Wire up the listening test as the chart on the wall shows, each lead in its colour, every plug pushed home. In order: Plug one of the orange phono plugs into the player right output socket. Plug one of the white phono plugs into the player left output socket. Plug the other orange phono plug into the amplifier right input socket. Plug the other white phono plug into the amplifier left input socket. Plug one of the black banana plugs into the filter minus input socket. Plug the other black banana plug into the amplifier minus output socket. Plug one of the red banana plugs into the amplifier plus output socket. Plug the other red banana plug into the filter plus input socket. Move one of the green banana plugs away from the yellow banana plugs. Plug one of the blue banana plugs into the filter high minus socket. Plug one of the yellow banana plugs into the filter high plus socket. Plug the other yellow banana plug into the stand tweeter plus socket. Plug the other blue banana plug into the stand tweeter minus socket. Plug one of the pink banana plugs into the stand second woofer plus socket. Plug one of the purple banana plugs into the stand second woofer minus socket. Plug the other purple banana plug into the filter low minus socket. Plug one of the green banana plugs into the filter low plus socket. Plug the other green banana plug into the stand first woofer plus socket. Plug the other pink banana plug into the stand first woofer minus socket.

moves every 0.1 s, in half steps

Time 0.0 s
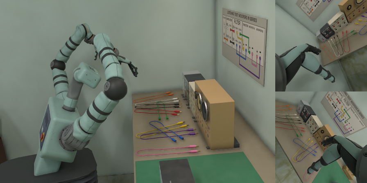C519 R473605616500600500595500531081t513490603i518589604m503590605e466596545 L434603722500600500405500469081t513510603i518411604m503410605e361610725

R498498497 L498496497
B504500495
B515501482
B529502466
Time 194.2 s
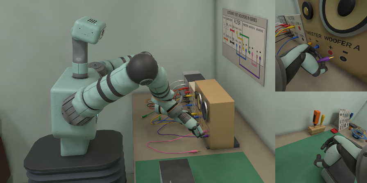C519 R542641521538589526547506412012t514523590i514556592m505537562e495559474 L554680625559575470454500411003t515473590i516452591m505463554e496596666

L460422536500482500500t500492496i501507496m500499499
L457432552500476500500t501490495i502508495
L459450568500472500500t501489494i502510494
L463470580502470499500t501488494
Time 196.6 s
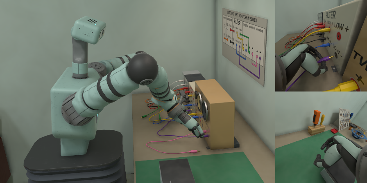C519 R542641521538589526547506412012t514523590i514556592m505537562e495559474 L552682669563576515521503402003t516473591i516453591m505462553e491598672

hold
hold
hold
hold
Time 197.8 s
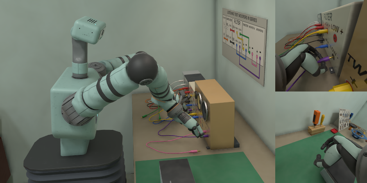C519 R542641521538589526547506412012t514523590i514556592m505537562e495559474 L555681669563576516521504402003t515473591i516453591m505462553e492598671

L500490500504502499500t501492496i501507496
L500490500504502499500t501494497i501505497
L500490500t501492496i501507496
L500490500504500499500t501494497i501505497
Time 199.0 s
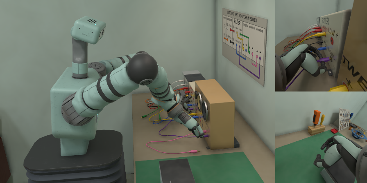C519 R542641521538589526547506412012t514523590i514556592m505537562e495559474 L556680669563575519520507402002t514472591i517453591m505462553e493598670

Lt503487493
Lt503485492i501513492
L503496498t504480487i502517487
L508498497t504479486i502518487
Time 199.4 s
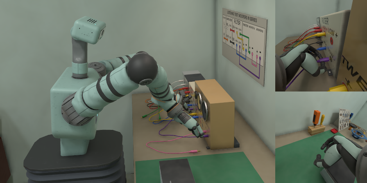C519 R542641521538589526547506412012t514523590i514556592m505537562e495559474 L557680669563575519520507402002t514472591i516453590m505462553e493598670

L510498497t505478486i504518487
L512496499i504518488
L514496499
L516498498t504480487
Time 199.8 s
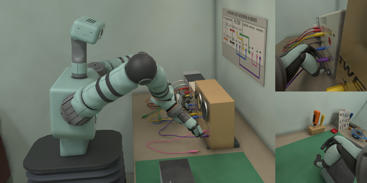C519 R542641521538589526547506412012t514523590i514556592m505537562e495559474 L558680669563575519520507402001t513471590i516453590m505462553e494599669

L516498498
L514498499
hold
L509496498
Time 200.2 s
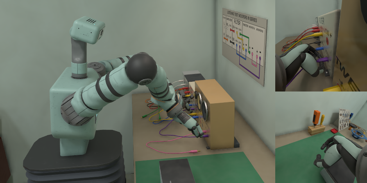C519 R542641521538589526547506412012t514523590i514556592m505537562e495559474 L559680669563575519520507402000t511470589i516453590m505462552e494599668

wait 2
L504496499t506483490i504516490m500500501
L499496498t504492497i501507496m500502503
L497496500t503503501i499495500m500502505
L497494500t503507501i499491501m500501509
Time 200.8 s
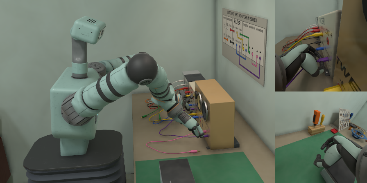C519 R542641521538589526547506412012t514523590i514556592m505537562e495559474 L559680669563575519520507402001t512471590i515452591m505464554e494599669

L495484497500502500500t503508501i499491501m500500509
L489472496497504500500t502507501i499493501m500499507
L476458498495512497500t500502500i499498500
L464448500495520494500m500499500e458454538
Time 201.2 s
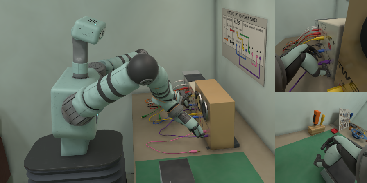C519 R543641521538589526547506412012t514523590i514556592m505537562e495559474 L557674668565575514515505401014t515479591i514443592m505464563e490594673

L461452502495528491500i500501500e448462543
L462462504495532491500
L465472507497534490500
L468476507499534488500
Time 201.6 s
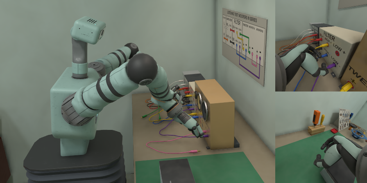C519 R542641521538589526547506412012t514523590i514556592m505537562e495559474 L549666669571570496492502400013t514478590i514443592m505463563e476587683

L466482509497536490500
L466484509497536490500
L466486509500536490500
L469488509500536490500
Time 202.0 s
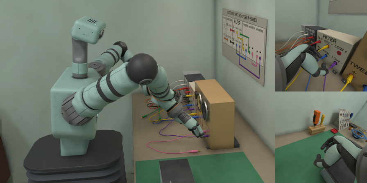C519 R542641521538589526547506412012t514523590i514556592m505537562e495559474 L543663670573565478469502405012t514478590i514444592m505463563e461586691

L471490508497536490500
L471494508497536492500
L472494509498536494500
L470494511498536494500
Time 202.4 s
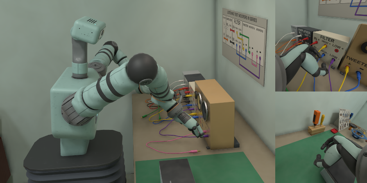C519 R542641521538589526547506412012t514523590i514556592m505537562e495559474 L536661671567560455442504419012t514478590i514444592m505463563e447585694

L472496509498536494500
L472498509498536494500
L472500509499536496500
L473502508500536497500
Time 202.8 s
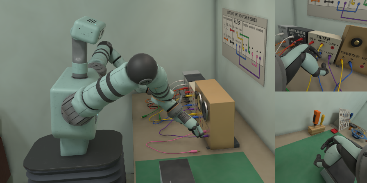C519 R542641521538589526547506412012t514523590i514556592m505537562e495559474 L530661672557556440425506435012t514478590i514444592m505463563e440584695

L476502508502536499500
L475502507503536500500
L474506505504536502500
L475506504505536503500
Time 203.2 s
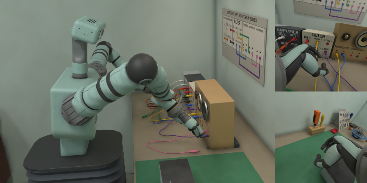C519 R542641521538589526547506412012t514523590i514556592m505537562e495559474 L523663674536558427408508460012t514478590i514444592m505463563e440585695

L476508501508536507500
L476512501511536507500
L477516503513534507500
L478518502513532507500
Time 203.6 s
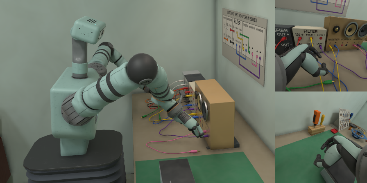C519 R542641521538589526547506412012t514523590i514556592m505537562e495559474 L518666675513565425401505487012t514478590i514444592m505463563e443586695

L483520501515526506500
L487522500515520506500
L490522497512514506500
L493522498510508503500
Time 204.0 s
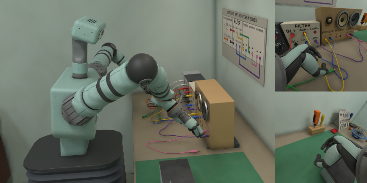C519 R542641521538589526547506412012t514523590i514556592m505537562e495559474 L514672676498572431400500503012t514478590i514444592m505463563e446587695

L496512498
hold
hold
hold
hold
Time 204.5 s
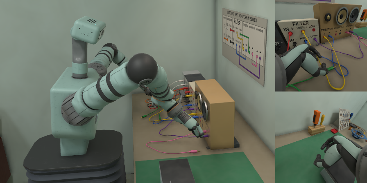C519 R542641521538589526547506412012t514523590i514556592m505537562e495559474 L514674676497574432400500504012t514478590i514444592m505463563e447588695

L499496486
L498498468
L495504455
L496512450
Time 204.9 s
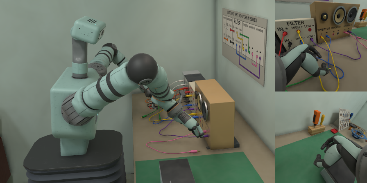C519 R542641521538589526547506412012t514523590i514556592m505537562e495559474 L514676668497574432400500504012t514478590i514444592m505463563e447588695

L495526455
L495538468
L497546487
L499548506
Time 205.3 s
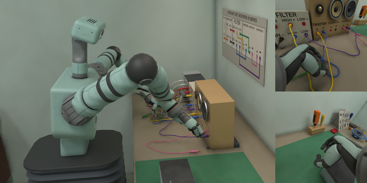C519 R542641521538589526547506412012t514523590i514556592m505537562e495559474 L513685664497573432400500505012t514478590i514444592m505463563e452592695

L499536518503500500500
L498522524
L499510521
L498504514
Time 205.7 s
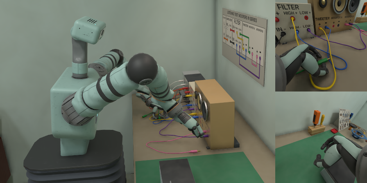C519 R542641521538589526547506412012t514523590i514556592m505537562e495559474 L514690669497574433400500505012t515478590i514444591m505463562e455597694

L499500508
hold
hold
Lt499499500
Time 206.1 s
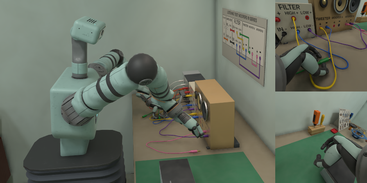C519 R542641521538589526547506412012t514523590i514556592m505537562e495559474 L514690669497574433400500505012t515478590i515444591m505463562e455597694

Lt499498500i500502500
Lt499496500i500504500
Lt499496500
Lt499496500i500504501
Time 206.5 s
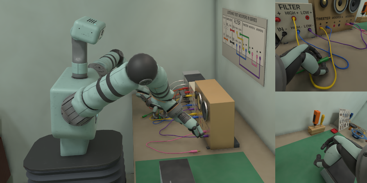C519 R542641521538589526547506412012t514523590i514556592m505537562e495559474 L514690670497574433400500504008t515475591i515447591m506463562e455597694

Li500504501
Lt499497500i500504501
Li501505500
Lt499502500i500503500
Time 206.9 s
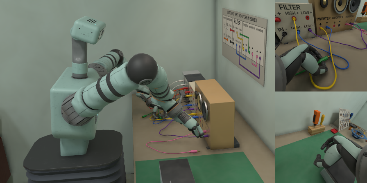C519 R542641521538589526547506412012t514523590i514556592m505537562e495559474 L514690670497574433400500504004t515473591i515451592m506463562e455597694

Lt500497498i501505498m500500499
Lt501492496i502509495m500500497
Lt501487494i502512493
Lm500500497
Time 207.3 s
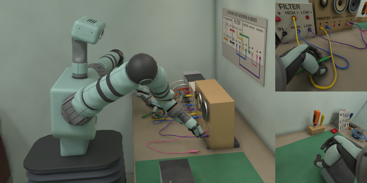C519 R542641521538589526547506412012t514523590i514556592m505537562e495559474 L514690670497574433400500504003t516473590i518453591m505463560e455597694

Lm500500497
Lt501488495
L499496498i498511493m500500497
L500484497499498498500
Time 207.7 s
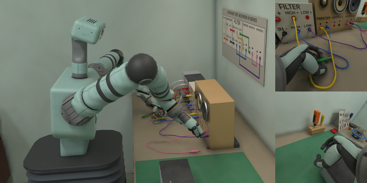C519 R542641521538589526547506412012t514523590i514556592m505537562e495559474 L514690670497574433400500504002t514472590i519453592m506463557e455597694

L502468496499496498500
L508456494499486498500t501491496i499509495m500500498
L514452492498476497500t501495498i499506497m500500498
L518458491496470495500t502494498m500500498
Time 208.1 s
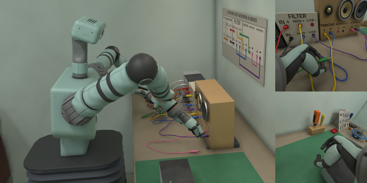C519 R542641521538589526547506412012t514523590i514556592m505537562e495559474 L517681669508573432400502491002t513472590i515453592m506463554e450592695

L521468491496466495500t502493497i502508496m500500498
L521474491496464495500t502494498i501506497
L519478492498464494500
L519480492498464494500
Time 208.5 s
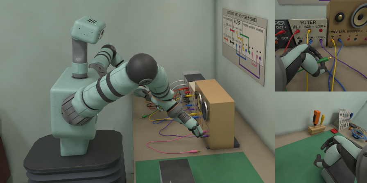C519 R542641521538589526547506412012t514523590i514556592m505537562e495559474 L522676667529571436407505464003t514472590i515453592m506463553e445590695

L518482491498464494500t501493497i501507496
L519484492501462494500t502491496i502508495
L519484495502462496500t502490496i502509495
L519484495502464496500t502489495i502510494
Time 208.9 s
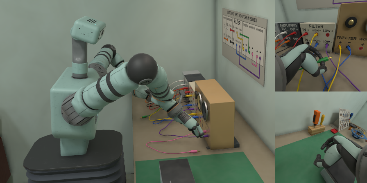C519 R542641521538589526547506412012t514523590i514556592m505537562e495559474 L527674666546570445419507442002t514472590i516453592m506463553e445589695

L519484495502462496500t502488494i502512493e525504496
L519482495503462498500t502488494e529504495
L519482495503462498500e533506494
L519482495503462498500
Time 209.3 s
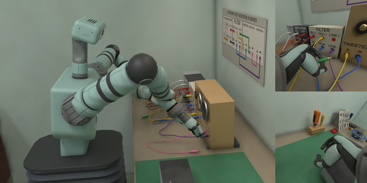C519 R542641521538589526547506412012t514523590i514556592m505537562e495559474 L533670666562569463441510420002t514472590i515453592m506463553e451590694

L519482495506462498500
L520482497506462498500
L520482497504462499500
L523480497504462499500
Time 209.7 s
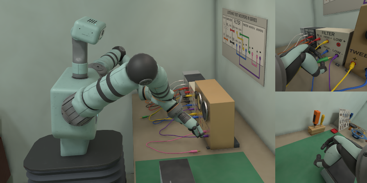C519 R542641521538589526547506412012t514523590i514556592m505537562e495559474 L537667666569570484466513407002t514472590i515453592m506463553e459593692

L526478497506464501500
L527480499504462502500
L531480501504462502500
L534484501505468503500
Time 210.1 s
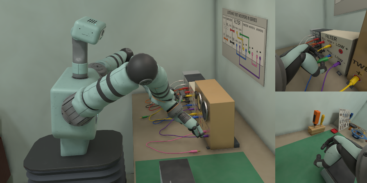C519 R542641521538589526547506412012t514523590i514556592m505537562e495559474 L544664667569572505491515402002t514472590i515453592m506463553e470596688

L536490500502472503500
L533496500501482502500
L527500502503490500500
L514500502t502491496i502509495
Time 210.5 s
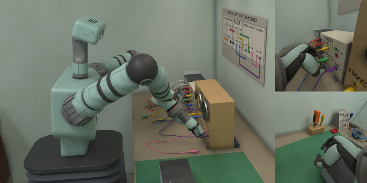C519 R542641521538589526547506412012t514523590i514556592m505537562e495559474 L551664668566573515503517401002t514472590i515453592m506463553e478598683

Lt501495498i501506497
L499496498
hold
Lt502494498
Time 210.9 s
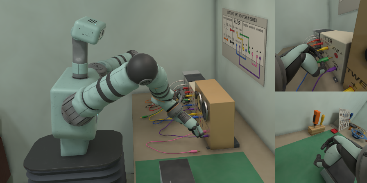C519 R542641521538589526547506412012t514523590i514556592m505537562e495559474 L551664668567573515503517402002t514472590i515453592m506463553e479598683

hold
hold
hold
hold
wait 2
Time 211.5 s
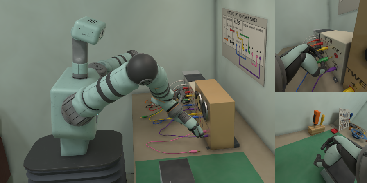C519 R542641521538589526547506412012t514523590i514556592m505537562e495559474 L551664668567573515503517402003t514473590i515453592m506463553e479598683

hold
hold
hold
hold
hold
